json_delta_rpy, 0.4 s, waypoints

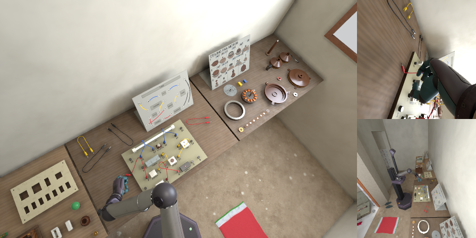R 520 165 94, 10 -54 -83, 99 15 3, 10, tips 17 29 107, 18 65 108, 6 43 74, -10 40 66, -22 39 59. Base. Camera 355 14 1323, 35 -20 -91, -31 -95 9

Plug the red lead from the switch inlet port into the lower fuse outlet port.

{"arm": {"position": {"x": 52.8, "y": 7.9, "z": -38.3}, "rotation": {"roll": 17.1, "pitch": 1.7, "yaw": -16.8}, "thumb": {"thumb_x": 0.7, "thumb_y": -0.1, "thumb_z": 0.0}, "index": {"index_x": 0.0, "index_y": 0.0, "index_z": -0.1}, "middle": {"middle_x": 0.0, "middle_y": 0.0, "middle_z": 0.1}, "ring": {"ring_x": 0.0, "ring_y": 0.0, "ring_z": 0.1}, "little": {"little_x": 0.2, "little_y": 0.0, "little_z": 0.1}}, "base": {"forward": 0.1, "left": -0.1, "turn_left": 0.0}}
